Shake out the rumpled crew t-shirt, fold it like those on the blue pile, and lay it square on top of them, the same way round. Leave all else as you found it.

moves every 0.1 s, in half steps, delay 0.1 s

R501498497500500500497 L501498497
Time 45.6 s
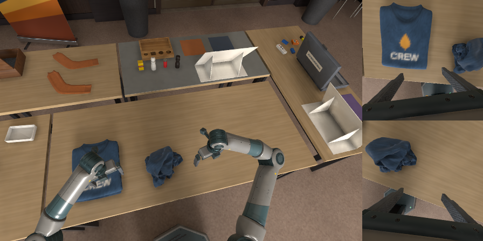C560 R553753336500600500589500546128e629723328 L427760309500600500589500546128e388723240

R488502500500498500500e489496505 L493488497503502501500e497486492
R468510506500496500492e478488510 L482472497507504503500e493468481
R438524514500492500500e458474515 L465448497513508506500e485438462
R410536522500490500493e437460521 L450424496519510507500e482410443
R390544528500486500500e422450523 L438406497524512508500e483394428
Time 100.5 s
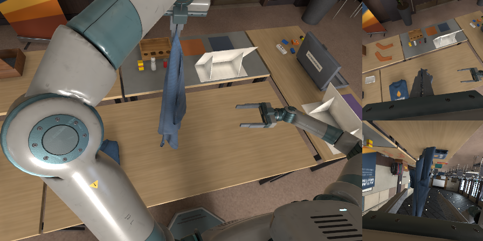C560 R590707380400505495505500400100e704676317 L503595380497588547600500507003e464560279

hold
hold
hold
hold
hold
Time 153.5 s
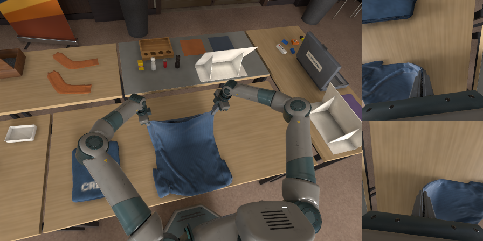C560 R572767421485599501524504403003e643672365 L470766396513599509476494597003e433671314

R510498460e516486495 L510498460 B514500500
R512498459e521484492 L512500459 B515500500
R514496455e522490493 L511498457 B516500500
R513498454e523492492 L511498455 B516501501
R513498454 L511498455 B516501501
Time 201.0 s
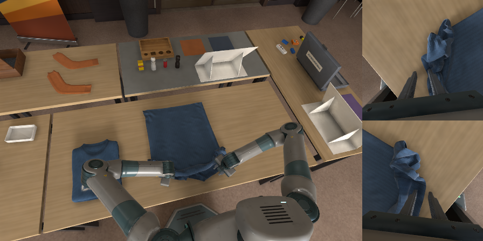C560 R582811337496600505562507422038e661714359 L501813322500600502519498598038e425713304

L502500496
L501502487e504496507
L503502479
L504502469
L503500467
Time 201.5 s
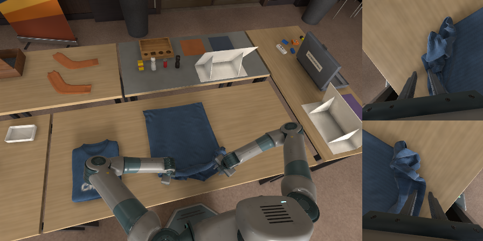C560 R583811337496600505562507422038e660714359 L502813321499600495519505598038e427712306

L502500466
L502502466
L503502467
L503500467
L500500467
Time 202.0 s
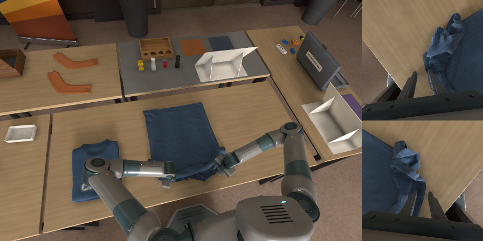C560 R583811337496600505562507422038e660714359 L502813315499600496519505598038e426713305

L501500468
L501500476
hold
hold
hold
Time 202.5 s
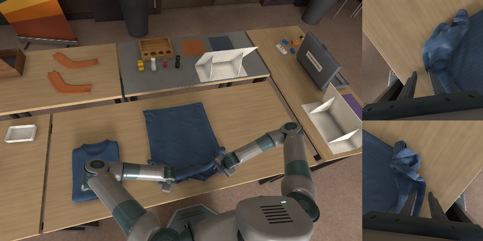C560 R583811337496600505562507422038e660714359 L503813310499600496519505598038e425715303

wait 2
R502502499495500496500
R502506499489500490500e478488514
R500508500485500488500
R499506498484500486500
R499504498
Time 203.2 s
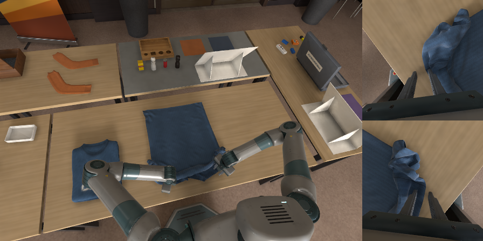C560 R583812337499600501563501422038e658713361 L503813310499600495519505598038e425715303

R501500497492500495500 L500500496
R502500489 L498500489
R505498482 L498500482
R505498475 L499500477
R506496472 L500500474
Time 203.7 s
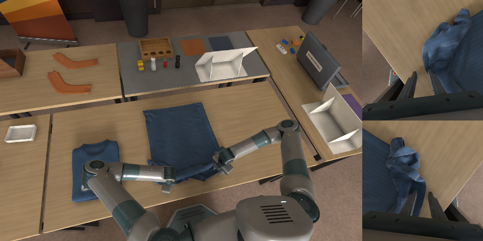C560 R583812336503600495563494422038e656713362 L502813309499600495519505598038e424715303

R508498471 L500500474
R508498471 L500500474
R508498471 L500502474e498502497
R507500470 L500502474
R507500470 L500500474
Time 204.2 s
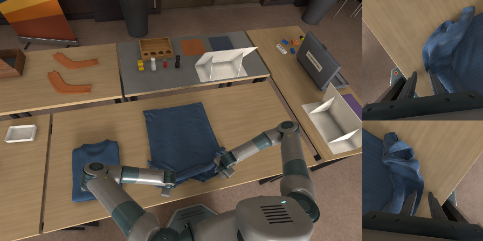C560 R584812331503600495562494422038e656715361 L502813304499600495519505598038e424716301

R509500470e499506498 L501500471
R508500471e496504500 L498500471
R508500471 L499502472
R508500471 L499502472
R506498472 L500502474
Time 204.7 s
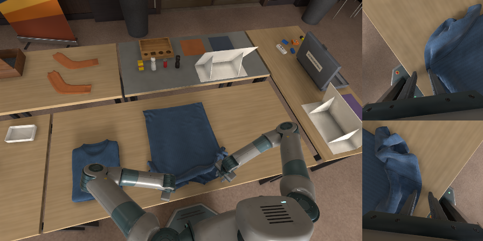C560 R586812325503600496562494422038e656716360 L502813299499600495519505598038e423718300

R506498480
hold
hold
L500500496
hold
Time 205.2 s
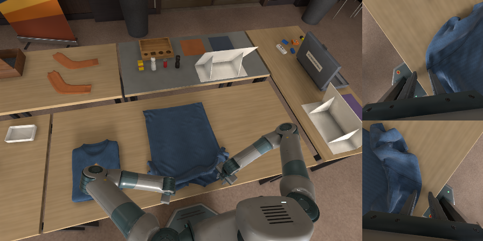C560 R587812322503600495562494422038e656718360 L502813296499600496519505598038e422719298

hold
R501494497 L501496497
R501488497500500500504 L499490498
R502480499 L500482500
R500476500 L501476502
R502476503503502501497 L500476507502496499500
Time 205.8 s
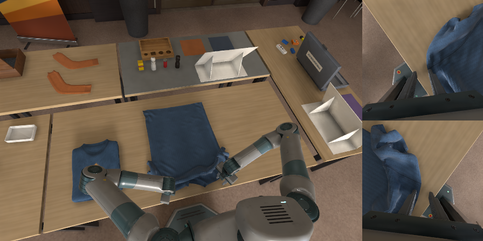C560 R587811322503600495562494422042e657717360 L502812296499600495519505598038e422718298

R502480511507502503500 L500480514504492500505
R504486517508504505500 L500486522509488499500
R504492521509506506500 L501492528511486498500
R505496523509506506500 L502494529511486498497
R504500521509506506500 L501498528511486498500
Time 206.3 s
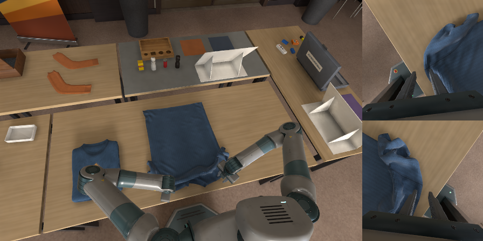C560 R587808325501600499561499420039e659715360 L502809300500600499513501599043e421716298

R502508515508504505500 L500506519507490500500
R501518509504502502504 L499516510e504506502
R501520502503502501500 L500520504
R500518500502500499497 L502520499
hold
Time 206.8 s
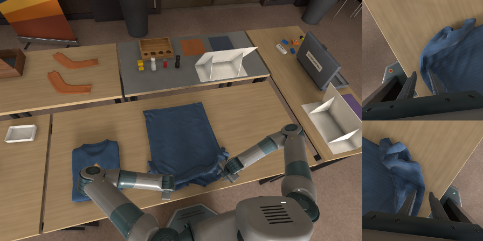C560 R587810327499600503559503419043e662716358 L502811303500600503507497600040e421718297

R501506497500500500500
hold
hold
hold
hold
hold
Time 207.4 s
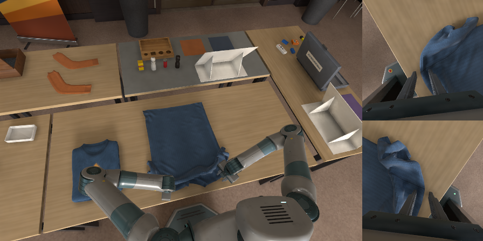C560 R587811327499600503559503419040e662717358 L502812303500600503507497600040e421719297

L499500498
R500502500 L499502498
L500504500
R499504498 L502504499
R499504498 L502504499
R501504497 L501504497
R501504497 L499504498
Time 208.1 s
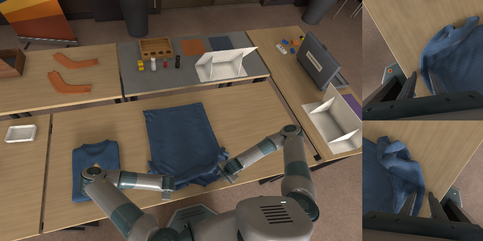C560 R587812327499600503559503419040e662718358 L502813303500600503507497600040e422719297

R501504497 L499504498
R500504500500500500494 L499504498500500500493
hold
L501502497
R501502497
R501502497500500500493 L501502497500500500493
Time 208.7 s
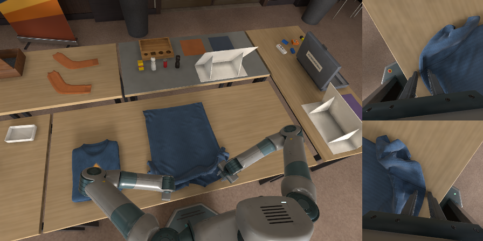C560 R587813327499600503559503419034e662718357 L502814303500600503508497600033e421720297

hold
R501502497
hold
R501502497500500500493 L501502497500500500494
hold
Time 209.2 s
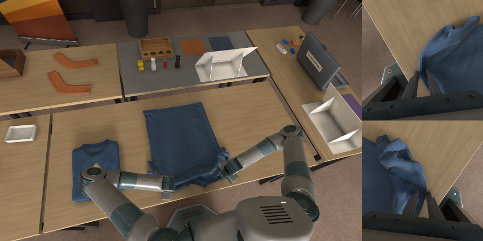C560 R587813328498600503559503419020e662718357 L502814303500600504508496600021e421720297

L501504497498500501497
hold
R501502497500500500490 L500502496498500501493
R501504497500500500490
R502504496500500500503
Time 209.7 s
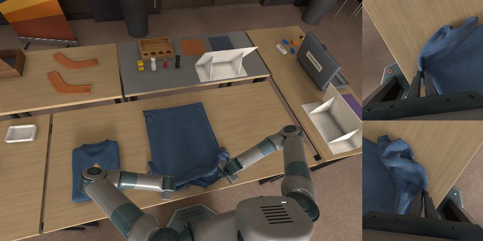C560 R587813328498600503559504419011e662718357 L502814304500600504508496600012e422720297

R502502496
R501502497499500498493 L501504497500500500496
R501502497499500498493
hold
R502504499500500500503 L500502496
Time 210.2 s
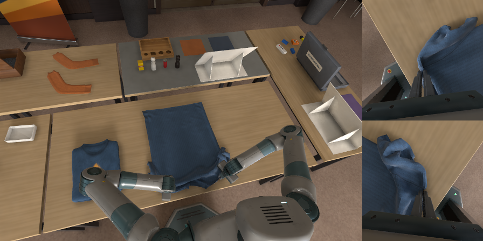C560 R587813327499600503559503419005e662718357 L502814303500600504508496600007e422720297

R502504499500500500495 L500502496497500499495
hold
R502502499
L499504498
hold
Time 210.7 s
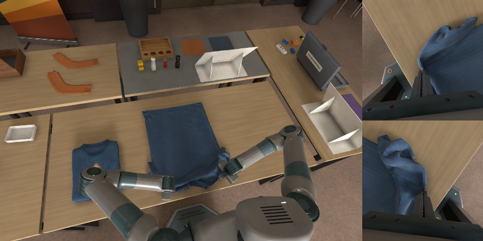C560 R587813327498600503559504419002e662718357 L502814303500600503508497600003e421720297

hold
L499502498
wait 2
R502492499500506500500 L499490498501494502500
R502478499502514499500 L498476501503488501500
R500458500502524499500 L498456504504480502500
R497440499503530501500 L496440509506476501500
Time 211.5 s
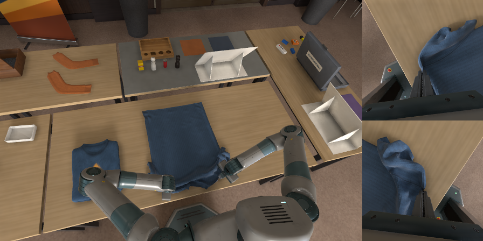C560 R587812328499600503555504417002e662718357 L502812304500600504504496600003e421719296

R495430503503530501500 L497430514504476502500
R494428509503524501500 L494428520503482501500
R494428516500520500500e498454515 L493426526501486502500e490446514
R492430521500516500500 L489426528500490500500e488440510
R495428525500514500500 L489426528500490500500e490438511
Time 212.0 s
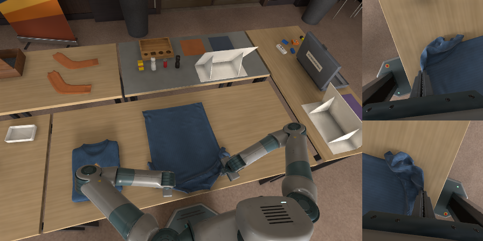C560 R586798330499600505540505408002e663714358 L501798307499600506491494599003e419713297

R495426525500512500500 L491426527500490500500
R494426528500512500500 L494428528500490500500
R495428529497510499500 L495430529497492499500
R494430532497510499500 L494432535497492499500
R493432533494508499500 L493432538494494499500
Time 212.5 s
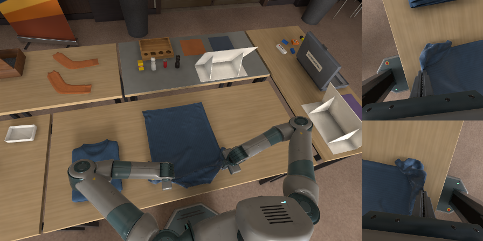C560 R585784335499600504532504406002e664703361 L499784314499600505484495599003e417702299

R491434534494508499500 L491434539494494499500
R489438535494506499500 L493434538494494499500
R492446531494506499500e500452504 L493444530494494499500e498452504
R495456525 L495454525
R496470517 L497472514497496499500
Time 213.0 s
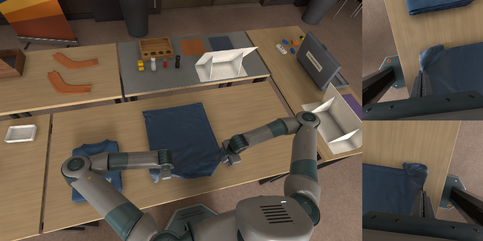C560 R583772342500600501528500404002e665693362 L497772321499600501480499598003e417692300

hold
hold
L500496500
hold
hold
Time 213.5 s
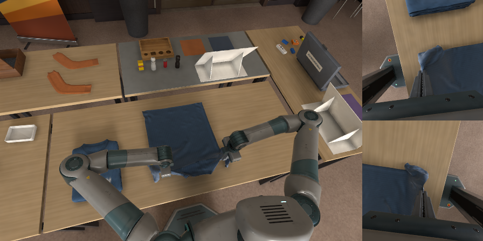C560 R583769344500600500527500404002e665689362 L497769323500600500479500598003e416689300

L501498497
hold
hold
hold
hold
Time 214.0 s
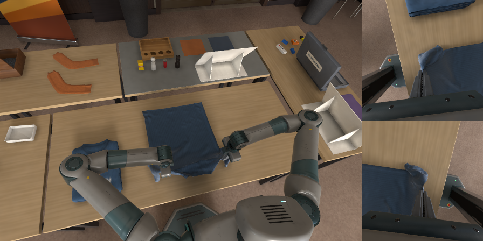C560 R583769344500600500527500404002e665689362 L497769323500600500479500598003e416688300

hold
hold
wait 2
R501508494 L501508494
R502520489 L502520489
R505534482 L504536483
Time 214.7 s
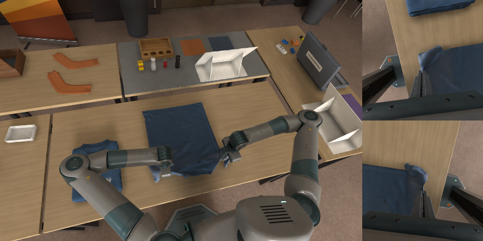C560 R583770344500600500527500404002e665689362 L497770322500600500479500598003e416689300

R507544477 L505548478
R510552475 L504556473
R509556473 L505560471
R511556472 L507560470500502500500
R508556469 L507558467e502540496
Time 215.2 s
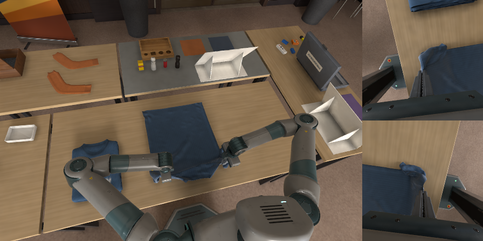C560 R584780340500600500527500404002e665696361 L498780318500600500479500598003e417696299

R508556469500498500500 L508556464500504500500
R509558466500496500500e494540494 L507556462500504500500
R509558466500496500500 L506556461500504500500
R510556467500494500500 L507556462500504500500
R512556466 L507556462500504500500
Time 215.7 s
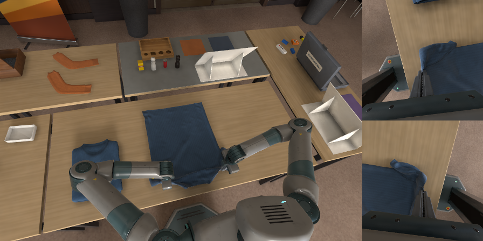C560 R586791334500600500529500404002e664705360 L499792312500600500482500598003e418704298

R512556466500494500500 L508556464500506500500
R511556465500494500500 L508556464500508500500
R511556465500492500500 L508556464500510500500
R509556466500490500500 L506556465502510499500e508538490
R508554469500488500500 L506556468502512499500
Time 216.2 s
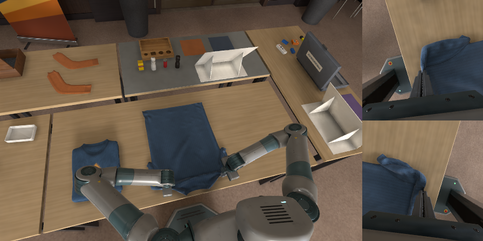C560 R588803327501600500533499406002e664714357 L501803305500600500487500599003e419714296

R509548473500488500500 L503548472500512500500
R506538480501490502500e496520493 L502538477500510500500
R506524487e500510496 L502524485
R503512493500496500500
hold
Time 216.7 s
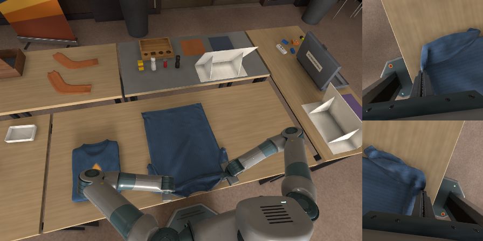C560 R589811323500600500540500408002e664720355 L501812300500600501493499600003e420720295

R501500497
hold
hold
R501498497500500500516 L501498497500500500515
hold
hold
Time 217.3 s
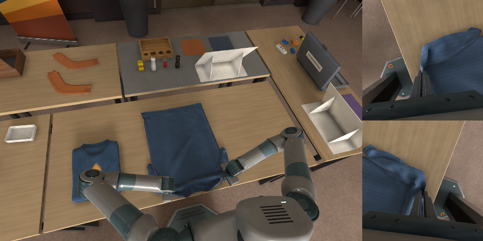C560 R590811323501600500540499408018e664720356 L501812300500600501493499600005e420720294

hold
R499496498500500500516 L500498500500500500516
R500492500 L500494500
R500486500500500500506 L500486500500500500506
R500476500 L500476500
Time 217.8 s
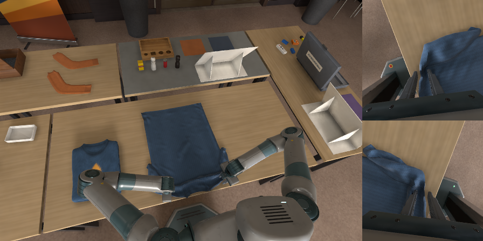C560 R589811323501600499540499408034e664720356 L501812300500600500493500600034e420720294

R500464500 L500464500
R499452503 L498452501
R499434510500500500507 L497432507500500500507
R497412518 L494408516e488434515
R498396534500500500515 L487394532500500500516e486414516
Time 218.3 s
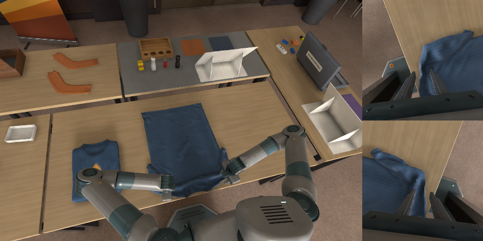C560 R589804324501600499540499408047e664716357 L501804301500600500493500600047e419716295

R500392552 L480390546
R503394567500500500512e524400508 L472394560500500500512
R502396577e528400503 L465398568
R502396582500500500512e529406498 L461402572500500500512
R503398583e525412494 L459402574
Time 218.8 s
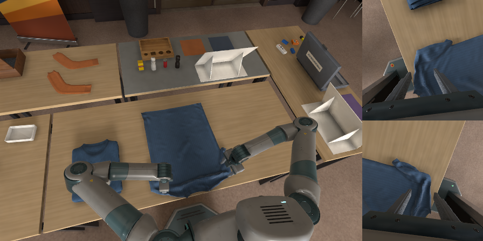C560 R589784334500600499540499408074e668699359 L497784310500600501493499600075e415698296

R503398583500500500512 L457404575500500500512
R501400583 L457402575
R499400584503500501512 L459402574500500500512
R501400583 L459402574
R501402583503500501512 L459402574501500502512
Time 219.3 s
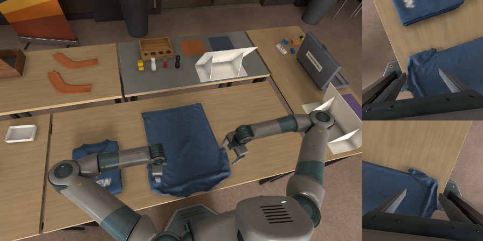C560 R590764351500600499540499408110e673683358 L488765325500600500493500600111e411683292

R502404584500500500500 L459400574e502440496
R502412577500500500506 L462406567501500502505
R502426563e494458499 L470418557
R502446544 L480442539
R501466523 L490466521
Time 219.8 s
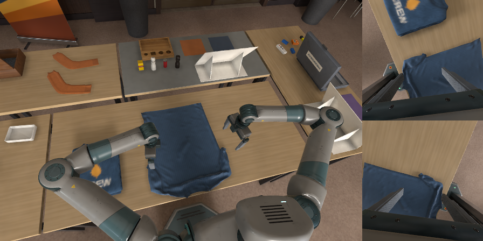C560 R590746367500600499540500408128e674673356 L480747340500600500493500600128e411672290

R501484509
hold
hold
hold
R495510489501492502493 L509510492499508498493
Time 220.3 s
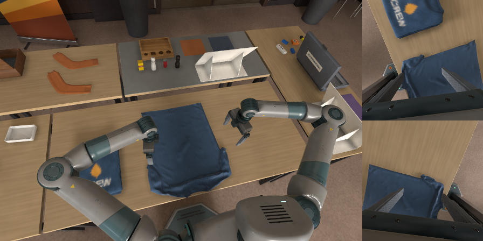C560 R590742371500600500540500408128e674670356 L479742343500600501493499600128e411670291

R490524473500484504479 L519524485500516496480
R482544457498472508500 L535542473500528493500
R478558443496464509486 L546556464504536491486
R471568436498458511500 L554566458502542489500
R468572431498454511487 L559570455504544488486
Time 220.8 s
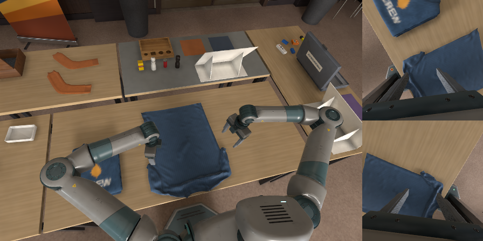C560 R587749364496600499554501416093e674674357 L484749339503600501508499600094e411674291

R465572430498454511500 L561570454504546488500
R465572430496454512486e485548510 L564570452503546486486e507548515
R465572430496454512500 L563570450501546487500
R466572432497454514486 L563570450501546487486
R466572432497454514500 L561570451503546486500
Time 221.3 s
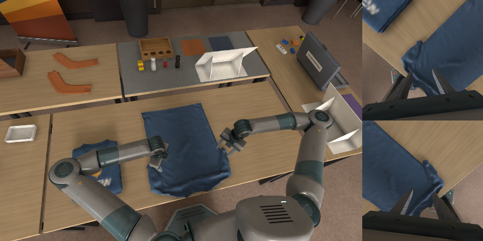C560 R580764351490599495577504437053e671684359 L496764330512599500539495592053e412683294

R466572432497454514486 L563572453503548486487
R468574431496452512500 L563574453503548486500
R470576431496454512486 L563576453504546488486e522558524
R470574431496454512500e469556508 L563576453504546488500
R472574430499454513487 L563574453504546488486
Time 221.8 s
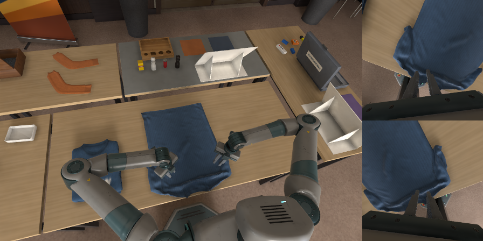C560 R573779338484598488593510464024e667696360 L508779321520598497565489575025e415695298

R475570431499454513500 L559570455501546487500
R476568432499454513489 L555566456501546487489
R479564437498456511500 L551562458502542489500
R481566441496462509500 L548564460502538489500
R483580444497474507500 L546580457502526492500
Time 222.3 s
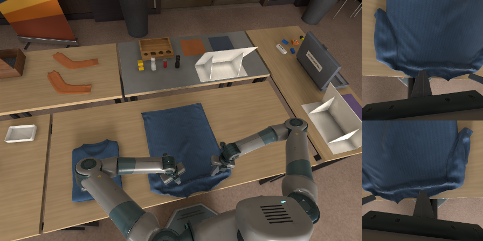C560 R568793325481596481598518494000e661707361 L520793312526596491584482551000e421706302

R486594445e469574489 L544596453e536578508
R488592451499494503500e473572487 L539592456
R490578459 L530576465
R494550473 L518548477
L510526486
